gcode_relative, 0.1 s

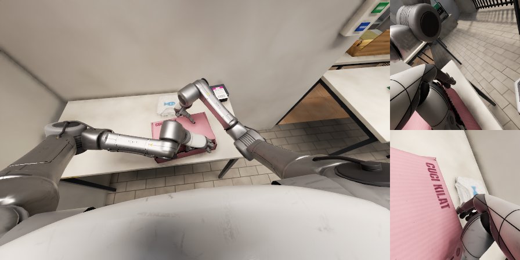R 582 -12 90, -13 -28 -95, 74 61 -29, 104, tips 9 -9 133, 25 113 135, 6 112 135, -11 113 132. L 374 -57 93, 10 0 -100, 9 100 1, 99, tips 10 3 134, 25 -111 135, 7 -112 136, -13 -113 131. Base. Camera 122 -8 723, 51 -7 -86, -13 -99 0

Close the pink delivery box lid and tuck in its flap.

T1 G91 G1 X0.0 Y0.0 Z0.0 A0.0 B0.0 C0.0 S101.9
T2 G91 G1 X-0.3 Y0.2 Z-0.8 A0.0 B-0.6 C0.0 S101.8
